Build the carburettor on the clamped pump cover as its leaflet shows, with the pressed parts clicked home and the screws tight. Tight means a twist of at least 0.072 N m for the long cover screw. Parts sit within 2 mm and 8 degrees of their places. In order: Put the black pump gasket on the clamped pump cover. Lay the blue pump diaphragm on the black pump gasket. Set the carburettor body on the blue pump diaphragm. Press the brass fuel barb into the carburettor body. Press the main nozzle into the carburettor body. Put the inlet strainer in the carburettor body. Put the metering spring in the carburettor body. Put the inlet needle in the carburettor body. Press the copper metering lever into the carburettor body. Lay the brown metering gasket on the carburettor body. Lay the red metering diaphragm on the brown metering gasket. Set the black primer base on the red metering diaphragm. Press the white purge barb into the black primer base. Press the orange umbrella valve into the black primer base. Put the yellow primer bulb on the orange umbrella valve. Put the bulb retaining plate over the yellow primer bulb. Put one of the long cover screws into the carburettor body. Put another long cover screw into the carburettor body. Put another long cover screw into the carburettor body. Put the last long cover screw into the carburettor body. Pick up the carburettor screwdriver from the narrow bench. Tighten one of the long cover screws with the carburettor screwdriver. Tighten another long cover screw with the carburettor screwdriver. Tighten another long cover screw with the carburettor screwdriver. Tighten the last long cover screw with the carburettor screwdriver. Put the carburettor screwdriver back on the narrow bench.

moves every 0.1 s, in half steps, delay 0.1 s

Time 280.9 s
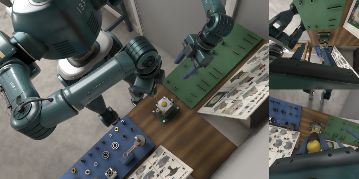C564 R486665324500600500512500599033e420615288 L509684350445581479536500407060e529650435

R502500504500386500500
R500498502500386500500
R500500502500388500500
R498500502500388500500
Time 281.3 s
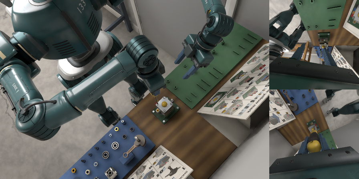C564 R486665325500600500436500577033e421618288 L509685350445581479536500407060e529650435

R499502504500386502500
R499500504500386500500
R498498502500388500500
R496498499500388500500
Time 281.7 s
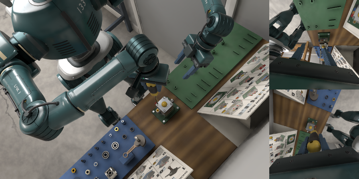C564 R485665325500600499401500515033e421619288 L509685350445581479536500407060e529650435

R496500499500386500500
R496500499500386500500
R496500500500388500500
R496500500500396500500
